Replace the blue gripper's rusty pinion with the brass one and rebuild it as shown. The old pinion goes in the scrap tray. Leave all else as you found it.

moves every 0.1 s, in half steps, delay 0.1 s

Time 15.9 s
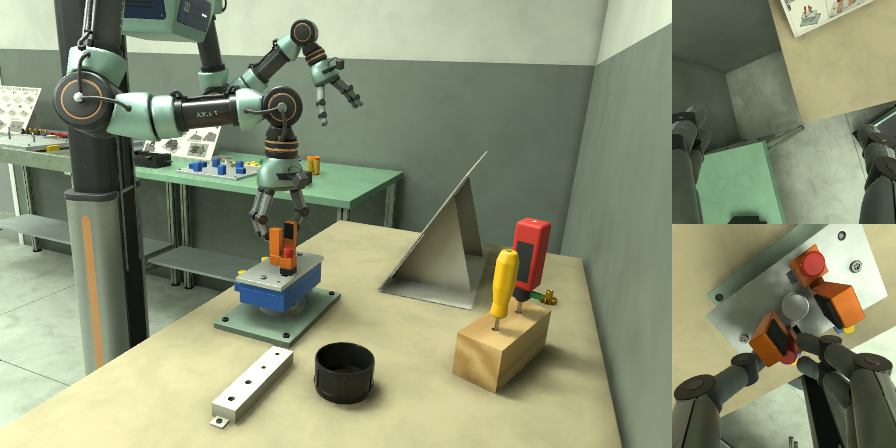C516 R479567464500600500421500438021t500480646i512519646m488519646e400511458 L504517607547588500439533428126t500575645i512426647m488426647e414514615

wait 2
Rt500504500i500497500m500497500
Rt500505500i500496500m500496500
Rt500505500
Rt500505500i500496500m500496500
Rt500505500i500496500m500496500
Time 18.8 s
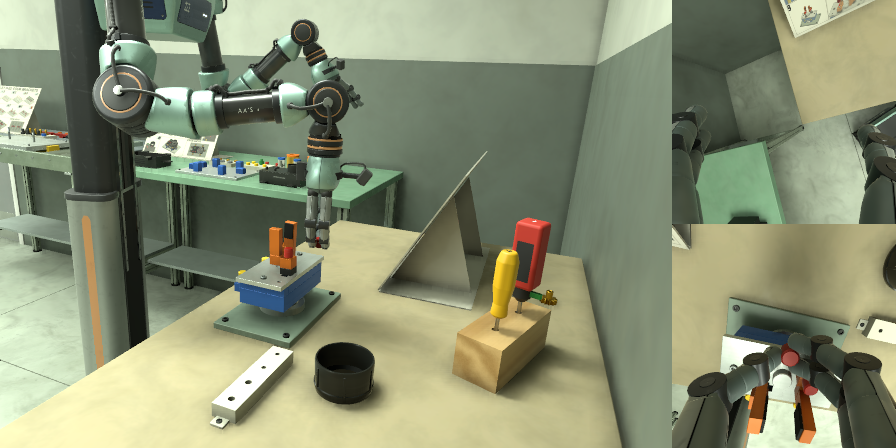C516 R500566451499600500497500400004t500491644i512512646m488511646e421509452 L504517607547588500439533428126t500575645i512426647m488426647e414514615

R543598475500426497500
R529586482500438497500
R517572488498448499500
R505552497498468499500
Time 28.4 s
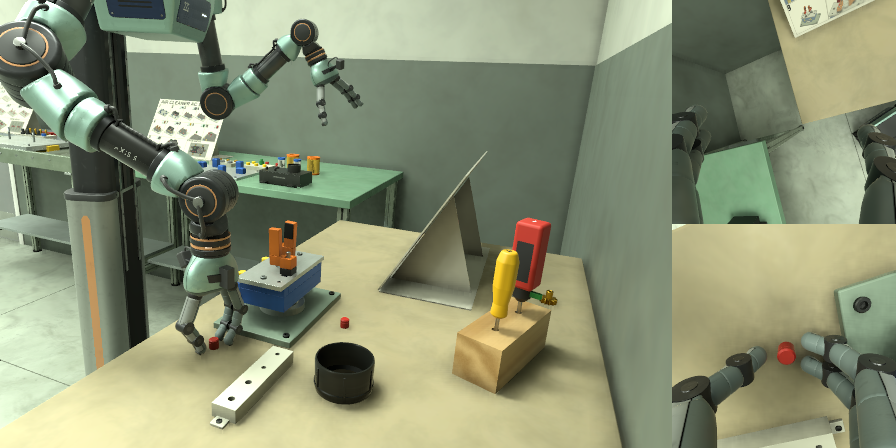C516 R458597421500600500560500580030t500476645i512523647m488523646e392497432 L504517607547588500439533428126t500575645i512426647m488426647e414514615

R499452502
R499426507500496500500
R500408523500490500500
R502400550500486500500
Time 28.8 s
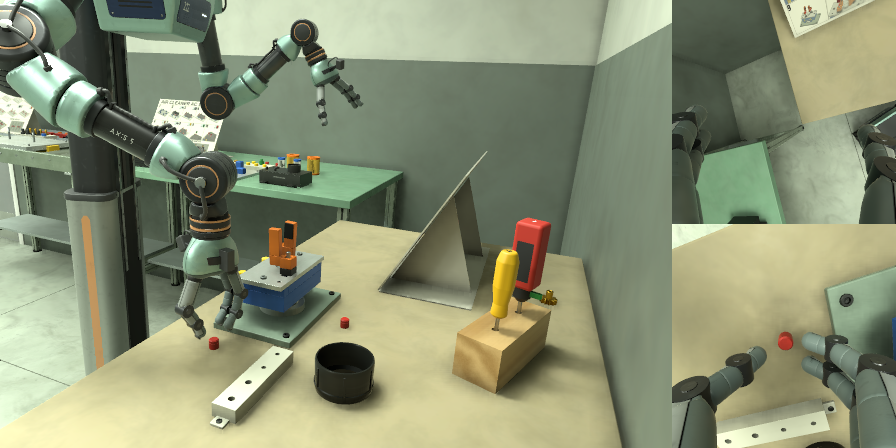C516 R458588421500600500559501581030t500476645i512523647m488523646e389490426 L504517607547588500439533428126t500575645i512426647m488426647e414514615

R508404577500482500500
R515420604502482501500
R524440615502482501500
R537454618500482500500
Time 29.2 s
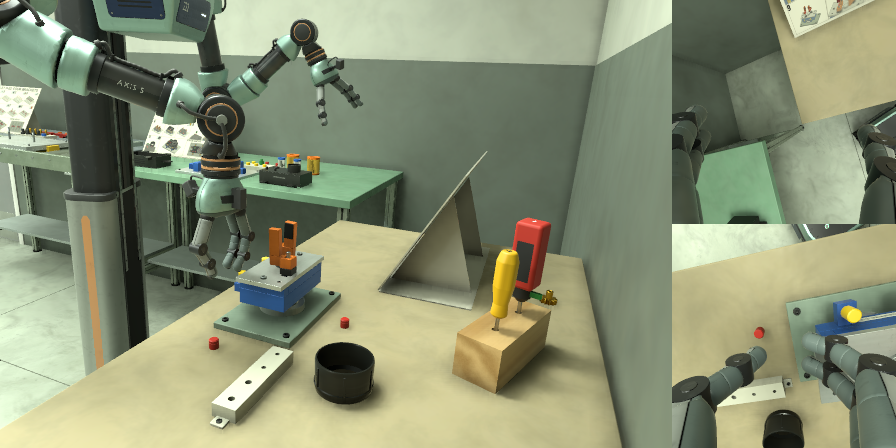C516 R461567439500600500547501588030t500476645i512523647m488523646e388487423 L504517607547588501439533428126t500575645i512426647m488426647e414514615

R546464607500484500500
R558472588502488501500
R562480567500494500500
R552498541500496500500
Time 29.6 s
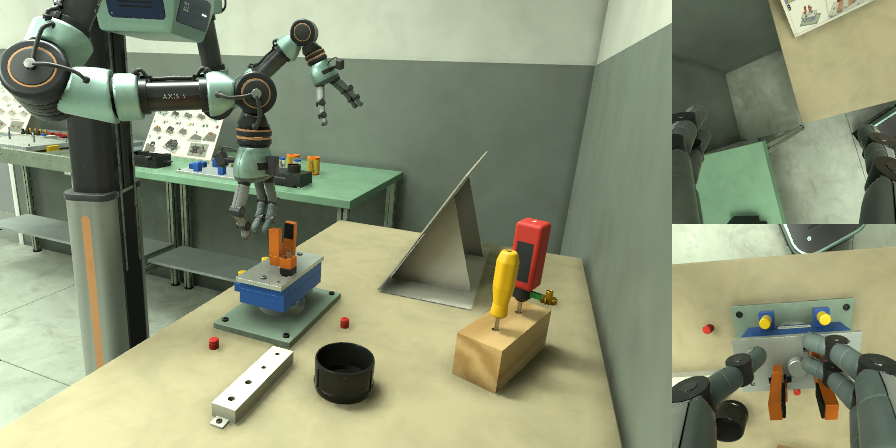C516 R470561459500600500538500592030t500476645i512523647m488523646e392504443 L504517607547588500439533428126t500575645i512426647m488426647e414514615

R530516516
R513516503
R501506498
hold
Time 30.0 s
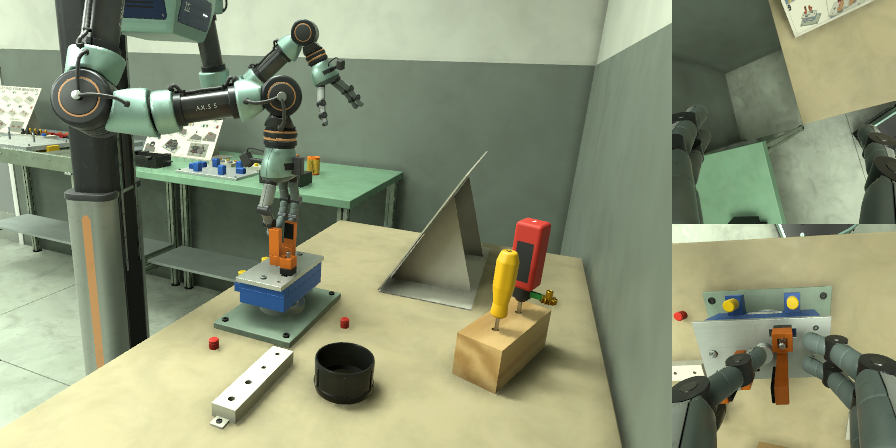C516 R478562464499600500537500593030t500476645i512523647m488523646e400511456 L504517607547588500439533428126t500575645i512426647m488426647e414514615

hold
R498512499
R498524496
R497526498
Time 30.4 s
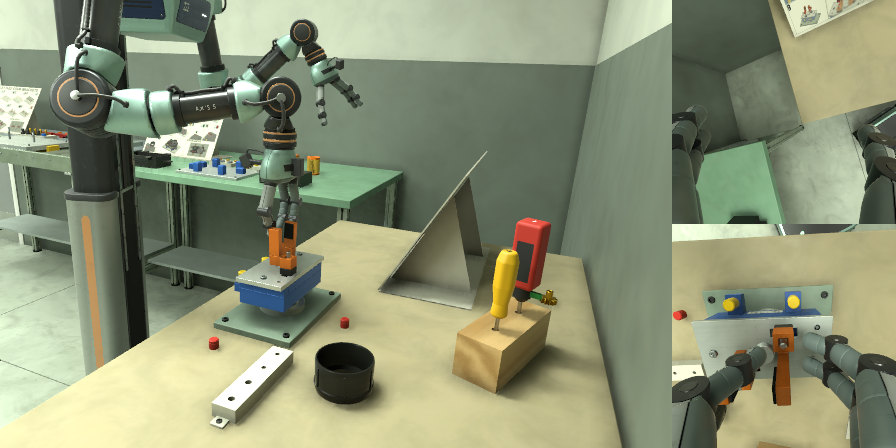C516 R478563464500600500537500593030t500476645i512523647m488523646e400511456 L504517607547588500439533428126t500575645i512426647m488426647e414514615

R498522499
R497520500
R497518500
R497510500
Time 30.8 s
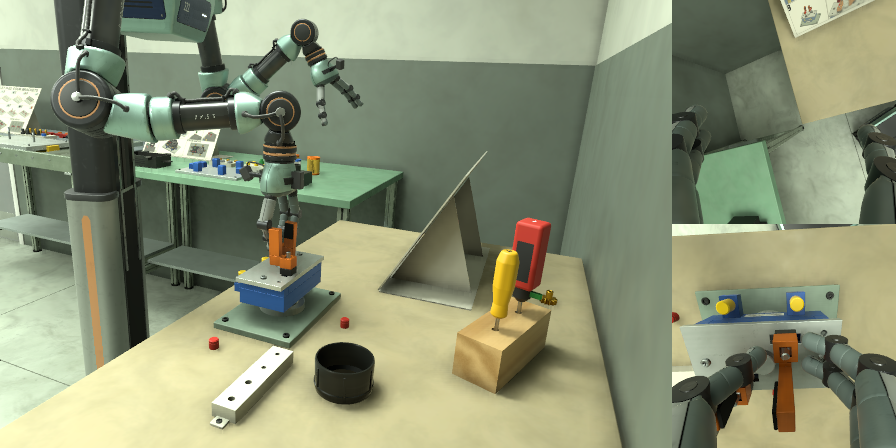C516 R478569463500600500537500593030t500476645i512523647m488523646e399511457 L504517607547588500439533428126t500575645i512426647m488426647e414514615

hold
hold
Rt500504500i500495500m500495500
hold
Rt500504500i500495500
